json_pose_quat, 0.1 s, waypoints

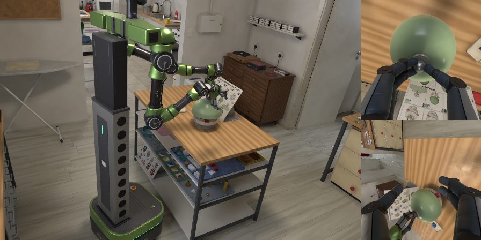R 499 -360 328, 62 -12 -78, -78 0 -62, 72, tips 0 -45 146, 12 44 147, -12 44 147. L 656 -111 243, -1 -7 -100, 7 100 -7, 12, tips 0 15 143, 12 -14 145, -12 -14 145. Base. Camera -927 -1407 1093, 63 62 -47, 73 -68 9
{"right": {"position": [0.499, -0.360, 0.328], "rotation": [0.190, -0.653, 0.680, -0.273], "gripper": 0.072, "thumb": [0.000, -0.045, 0.146], "index": [0.012, 0.044, 0.147], "middle": [-0.012, 0.044, 0.147]}, "left": {"position": [0.656, -0.111, 0.243], "rotation": [0.005, -0.035, -0.999, 0.034], "gripper": 0.012, "thumb": [0.000, 0.015, 0.143], "index": [0.012, -0.014, 0.145], "middle": [-0.012, -0.014, 0.145]}, "base": [0.000, 0.000, 0.000]}

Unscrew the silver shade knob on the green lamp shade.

{"right": {"thumb": [0.000, -0.046, 0.146]}, "left": {"position": [0.658, -0.113, 0.244], "rotation": [0.002, -0.061, -0.998, 0.034], "gripper": 0.000, "thumb": [0.000, 0.008, 0.140], "index": [0.012, -0.008, 0.143], "middle": [-0.012, -0.008, 0.143]}}
